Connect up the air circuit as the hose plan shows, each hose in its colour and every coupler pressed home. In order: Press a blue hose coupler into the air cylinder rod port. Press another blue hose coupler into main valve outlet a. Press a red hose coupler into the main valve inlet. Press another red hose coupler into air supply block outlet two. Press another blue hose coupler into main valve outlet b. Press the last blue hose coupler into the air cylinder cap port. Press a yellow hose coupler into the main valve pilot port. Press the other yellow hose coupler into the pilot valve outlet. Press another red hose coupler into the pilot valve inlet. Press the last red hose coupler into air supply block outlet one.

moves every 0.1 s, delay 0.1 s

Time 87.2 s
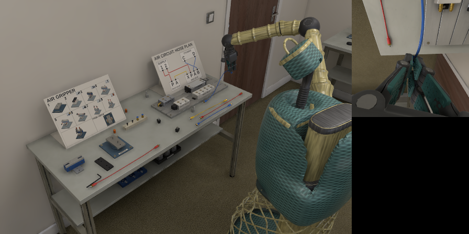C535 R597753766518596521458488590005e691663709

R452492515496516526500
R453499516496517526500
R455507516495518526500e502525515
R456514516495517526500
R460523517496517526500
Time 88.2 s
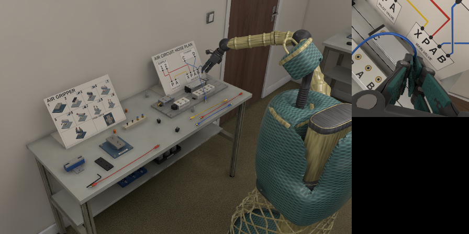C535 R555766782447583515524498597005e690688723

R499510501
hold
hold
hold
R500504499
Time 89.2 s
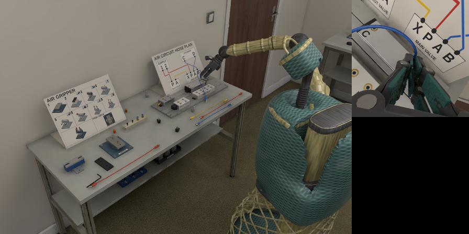C535 R554777784444582516526499597005e688693725

R500506499
R500506500
R500509500
R500511500
R500513500
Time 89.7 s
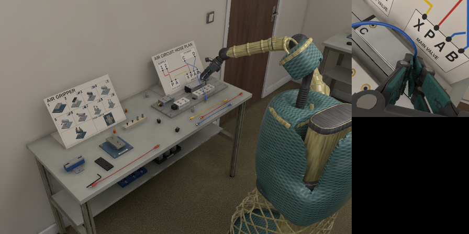C535 R554779784443581516526499597005e688694725

R500515500
R500515500
R500510500
R500505500e498504501
R500500500
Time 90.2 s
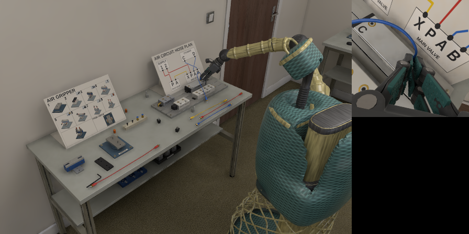C535 R554781784442580517526499596005e688695726

R500499500499500498500
hold
hold
R500499499500500500518
hold
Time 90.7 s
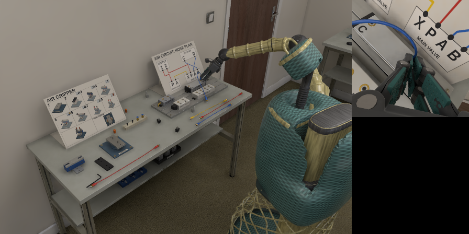C535 R554781784444581516526499596005e688695726

hold
hold
R501497499
R505492498
R511484496
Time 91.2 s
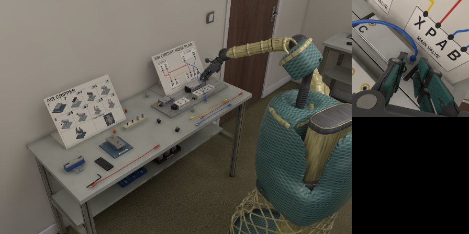C535 R554780784444581516526499596024e689695726

R516475492498502498500
R517472482493504495500
R514473469486507491500
R510479456482509488500e495475489
R506485448481510487500e491478490
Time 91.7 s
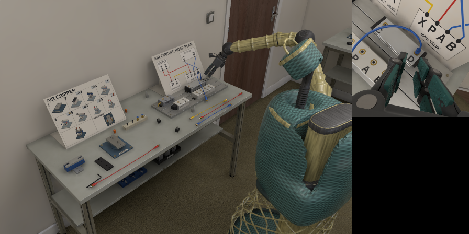C535 R562769776450586510532507594024e694685721

R505495444480510486500e487482491
R504504444480510487500e484487494
R502516446481509487500e483495497
R500527449482509488500e479504502
R496536457484508490500
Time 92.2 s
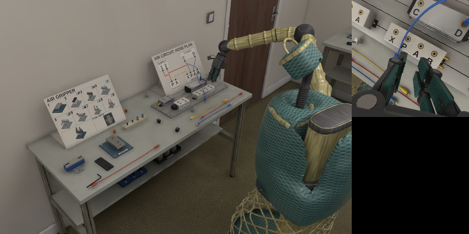C535 R565768748471595487553527580024e688676717

R493539471488505492500
R492533483492503495500
R493520493
R496509498
hold
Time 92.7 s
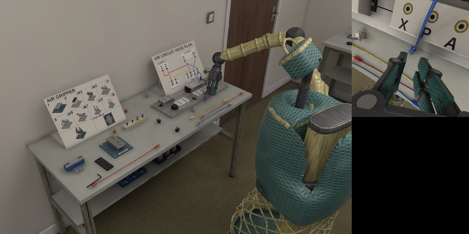C535 R562784734481594471564534569024e678682719

hold
R500500500
hold
R499502500499500500500
R497505499497501500500
R494509500496502500492
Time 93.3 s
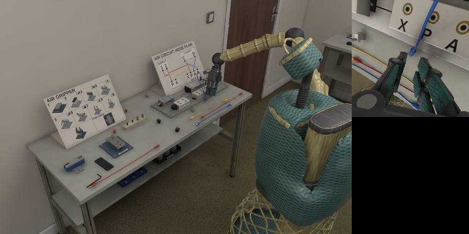C535 R562785734481594471564535569024e677682720

R493510501497502500500
R493508502498501500500
R494505501e496510504
R495504501e498508503
Re499503501
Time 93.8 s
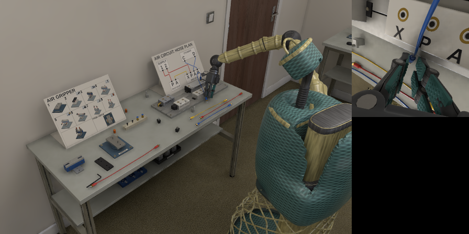C535 R558790735480592467565538566016e674688722

R499500500500500501484
hold
R500500500500500500500
hold
hold
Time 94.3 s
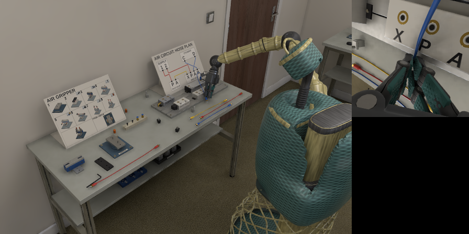C535 R558790735480592467565538566005e674689722

hold
R501496499
R504490499
R507477504505498503500
R509462512512494507500
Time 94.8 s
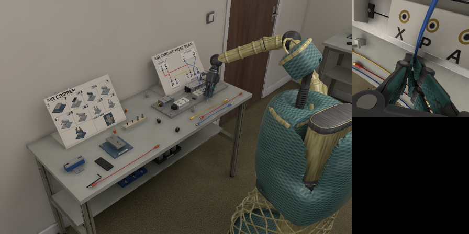C535 R559787735479592467565538566005e675688722

R509454519518490511500
R505457523522488513500e533475488
R500466526524488514500e530482490
R496476526525488515500e526488493
R495490525525488515500
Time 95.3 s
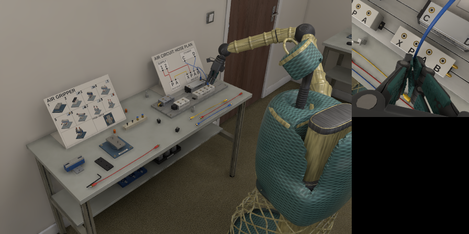C535 R561767747462592496542521588005e690675716

R494505522524489514500
R495515516518491511500
R497518508
R499515503
hold
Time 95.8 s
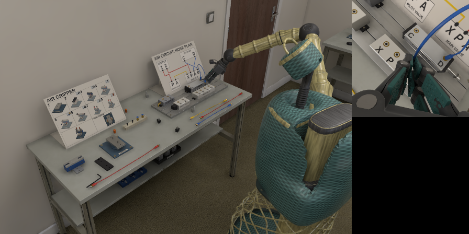C535 R559771755445582515526500597005e696674716

R500502499
hold
hold
hold
R500504500501500501500
R500509499501500502500
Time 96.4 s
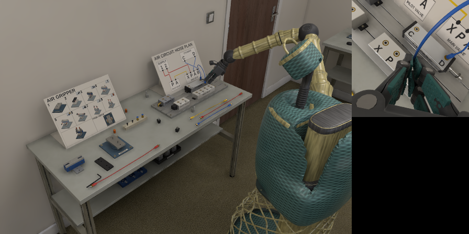C535 R559772755445582515526500596005e695674716

R499512499e499505503
R499511500e498506503
R500509500e498504502
R500507499
R500506499
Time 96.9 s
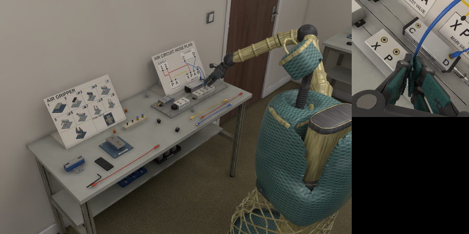C535 R559777755443581516526500596005e694676717

R500506500
R500509500
R500511500
R500513500
R500515500
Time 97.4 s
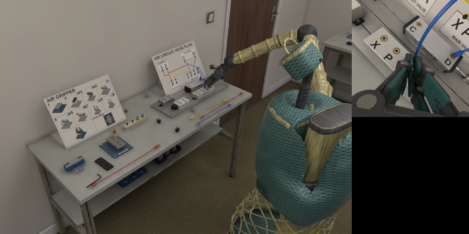C535 R559779755442580516526499597005e693676717

R500515500
R500510500
R500505500
R500500500
R499499500
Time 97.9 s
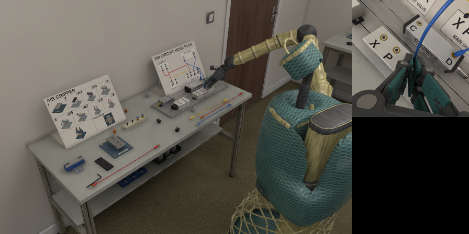C535 R559780755442580516526499597005e693677717

hold
hold
R500499500500500500518
hold
R500500500
